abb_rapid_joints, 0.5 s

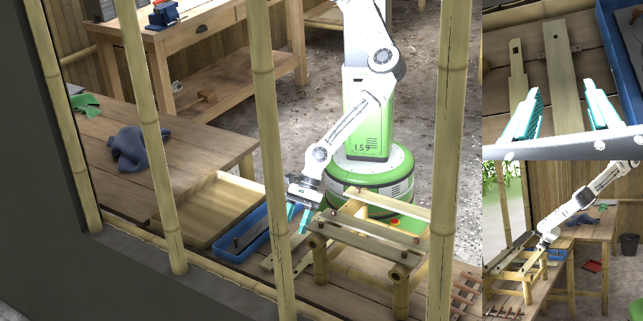R joints -39 66 120 72 -32 -24 122, 905 -45 67, 60 -22 -77, -35 -94 0, 53. Torso joints 582. Camera 2348 442 1190, -79 -35 -50, -34 93 -11
MoveAbsJ [-38.7,66.2,120.4,71.6,-32.4,-23.7,122.3], vmax, fine, tool0;
g_MoveTo 53.2;
Set_torso [581.7];

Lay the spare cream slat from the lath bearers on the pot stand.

MoveAbsJ [-35.7,62.9,121.4,64.1,-31.6,-19.5,121.8], vmax, fine, tool0;
